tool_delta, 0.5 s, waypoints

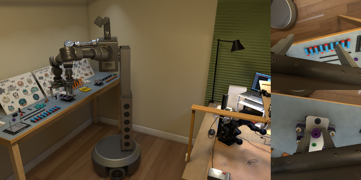R -635 808 2017, 0 100 0, -9 0 -100, 32. L -621 697 1677, 0 100 0, -79 0 -61, 110. Base. Camera 900, 0 36 93, 100 0 0

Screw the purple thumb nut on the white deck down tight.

R500500500500500500468 L499500500500500499500 B500500500
